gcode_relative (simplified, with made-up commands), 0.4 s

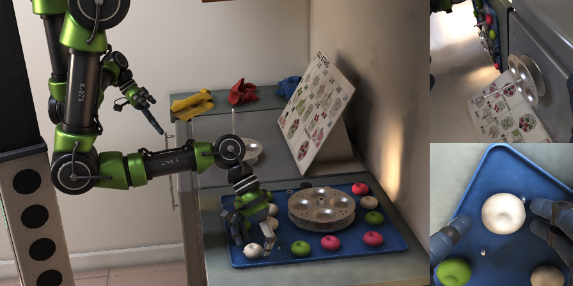R 329 -355 884, 0 0 -100, -26 97 0, 56, tips 0 -37 145, 12 36 146, -12 36 147. L 345 298 986, 18 -92 -35, 30 39 -87, 126, tips 0 75 145, 12 -74 147, -12 -74 147. Base. Camera -230 -1378 1704, 38 82 -42, 89 -45 -7

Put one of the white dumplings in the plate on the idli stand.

T1 G91 G1 X0.1 Y0.3 Z-1.2
